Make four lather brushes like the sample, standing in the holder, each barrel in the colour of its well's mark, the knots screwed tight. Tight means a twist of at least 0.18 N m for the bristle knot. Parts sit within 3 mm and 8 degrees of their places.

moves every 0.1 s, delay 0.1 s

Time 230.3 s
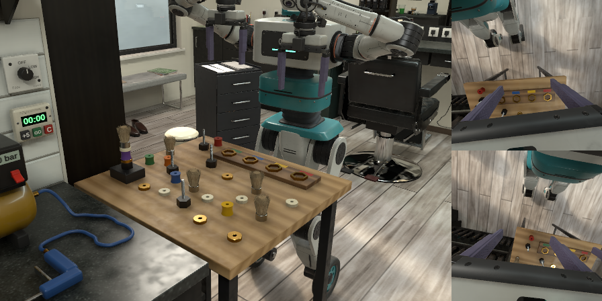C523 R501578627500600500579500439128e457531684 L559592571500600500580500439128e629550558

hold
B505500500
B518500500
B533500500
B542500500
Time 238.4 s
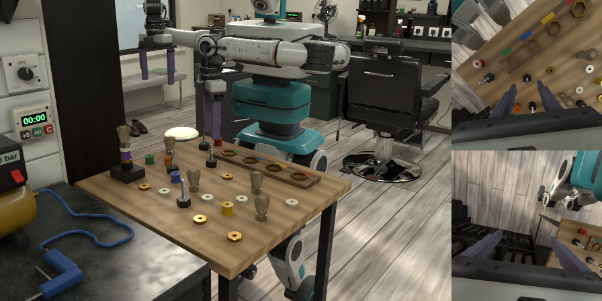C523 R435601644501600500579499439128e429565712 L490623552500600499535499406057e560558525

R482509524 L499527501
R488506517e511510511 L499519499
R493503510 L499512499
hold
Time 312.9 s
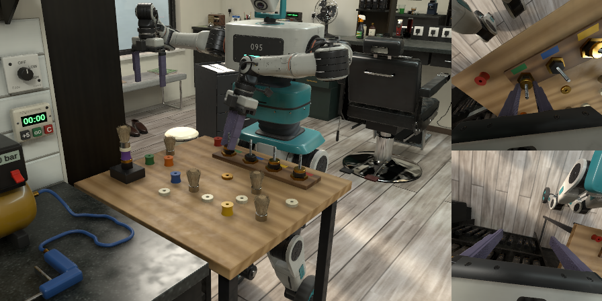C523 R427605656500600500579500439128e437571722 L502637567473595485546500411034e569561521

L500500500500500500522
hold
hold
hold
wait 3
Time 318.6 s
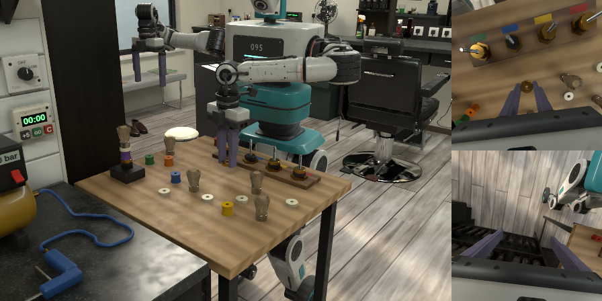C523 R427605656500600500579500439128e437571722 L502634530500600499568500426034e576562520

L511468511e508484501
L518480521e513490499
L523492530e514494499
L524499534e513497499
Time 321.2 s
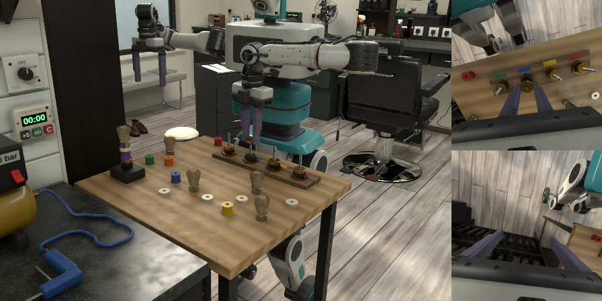C523 R427605656500600500579500439128e437571722 L520628554500600500568499426034e586556519

hold
L500503500
L500506500
L500509500
L500511500
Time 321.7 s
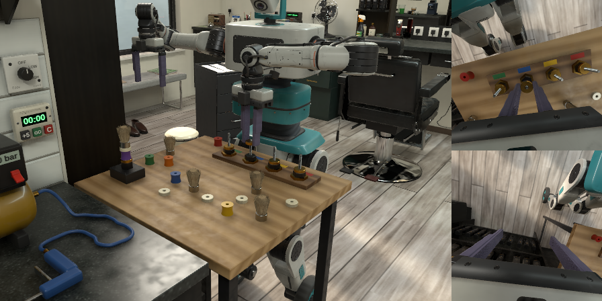C523 R426605656500600500579500439128e437571722 L520629554500600500568499426034e586557519

L500512500
L500512501
L499512500
L500511500
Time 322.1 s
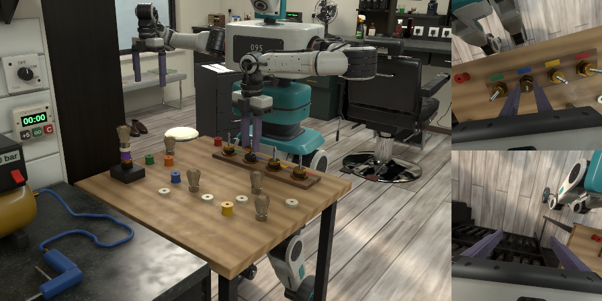C523 R427605656500600500579500439128e437571722 L520634554500600500568499426034e586560519

L500509500
L500506501
L499503501
hold
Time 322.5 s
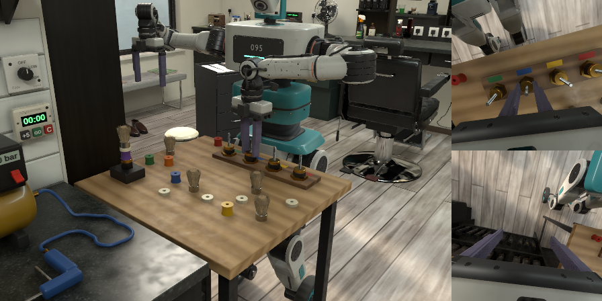C523 R427605656500600500579500439128e437571722 L520638554500600500568499426034e585562518

hold
L500501501500500500523
hold
hold
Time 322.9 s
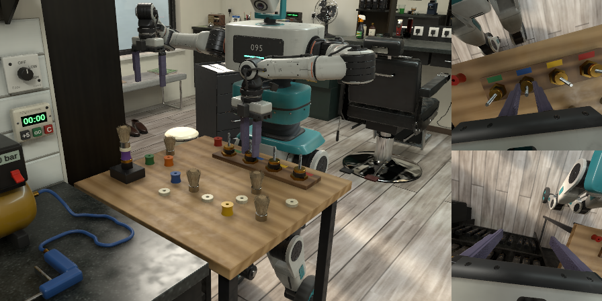C523 R427605656500600500579500439128e437571722 L520638554501600499568499427034e585562518

hold
hold
hold
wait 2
L500495499
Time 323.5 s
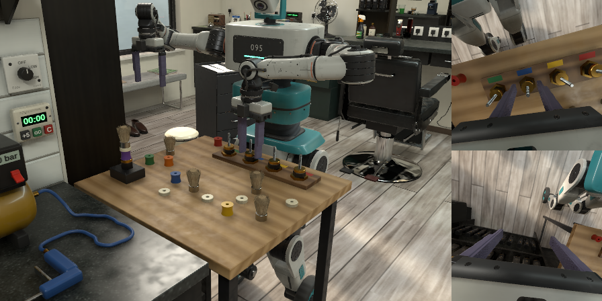C523 R426605656500600500579500439128e437571722 L520639554501600499568499426057e585562518

L500489499
L500480500
L499472500e501483502
L496467497e500481502
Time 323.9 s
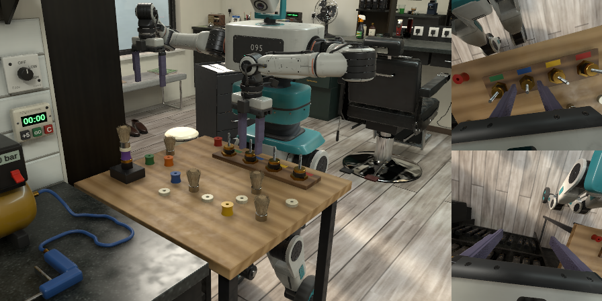C523 R426605656500600500579500439128e437571722 L520634554500600499568499426057e585560519

L490467494500501500500e496484502
L478480489500502500500e486491502
L467494484501503500503e476498503
L463499480500503500500
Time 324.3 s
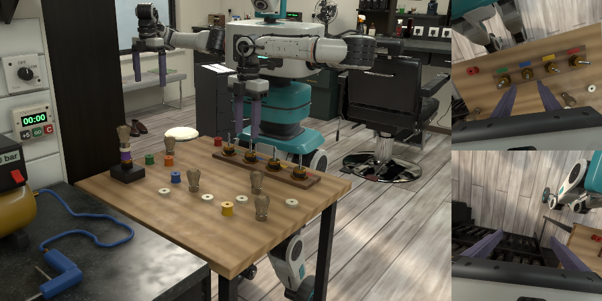C523 R427605656500600500579500439128e437571722 L515621551500600499567499426057e583553520

L464500479500503500500
L464501480500504500500
L464502481499504501495
L464501481499503501500
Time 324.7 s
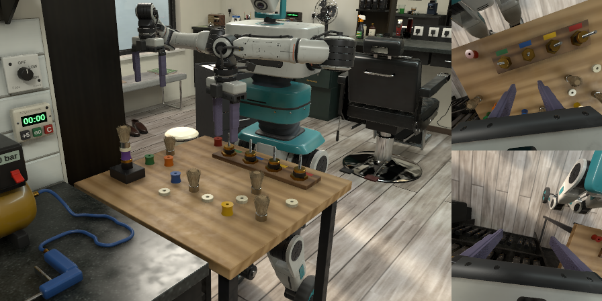C523 R427605656500600500579500439128e437571722 L499621542501600501563500422060e570555522

L465500480499503501500
L464500480499503501505
L463499480499503501500e469499515
L463500479499503501500
